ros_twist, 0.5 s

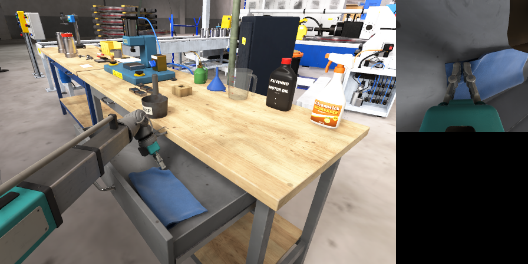R 410 -649 775, -43 -24 -87, -90 4 43, 3. Camera -212 -296 1277, 68 -58 -45, -64 -77 2

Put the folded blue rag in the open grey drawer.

twist: {linear: {x: 0.014, y: 0.000, z: -0.001}, angular: {x: 0.00, y: 0.00, z: 0.00}}
gripper: {position: 0.016}
